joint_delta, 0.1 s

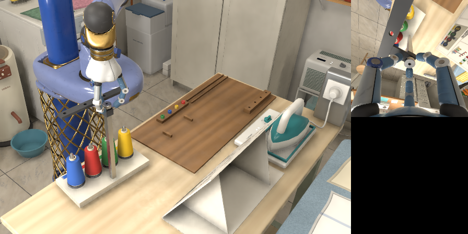R joints 14 40 -50 60 29 92 -47, 476 -339 310, 0 0 -100, 99 -14 0, 34, tips 0 -25 147, 22 12 147, -22 12 146. Torso joints 593. Base. Camera 1142 -930 916, -47 65 -59, 79 61 4

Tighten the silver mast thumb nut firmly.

R525483560499460491253501t500501500i500500500m500500500 B500500500
